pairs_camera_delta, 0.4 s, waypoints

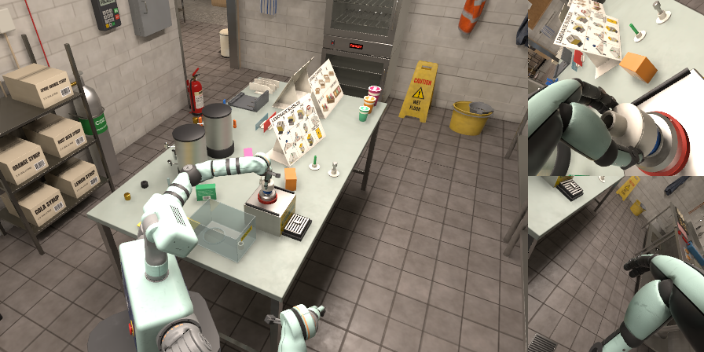R 122 431 1059, -1 79 61, 58 -50 65, 81, tips 13 -25 95, 18 104 95, 3 105 97. L 17 31 1737, 1 79 61, -20 60 -77, 51, tips 13 -7 105, 18 -71 106, 3 -70 105. Base. Camera 1314, 0 -79 -61

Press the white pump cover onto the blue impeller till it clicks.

R: position x=+0 y=+0 z=+0 thumb thumb_x=+1 thumb_y=+0 thumb_z=-1 index index_x=+0 index_y=+0 index_z=+0 middle middle_x=+0 middle_y=+0 middle_z=+0 | L: position x=+0 y=+8 z=+7 grip=-15 thumb thumb_x=+1 thumb_y=-21 thumb_z=-3 index index_x=-1 index_y=+15 index_z=-1 middle middle_x=+0 middle_y=+8 middle_z=-1 | base forward=+0 left=+0 turn_left=+0.0
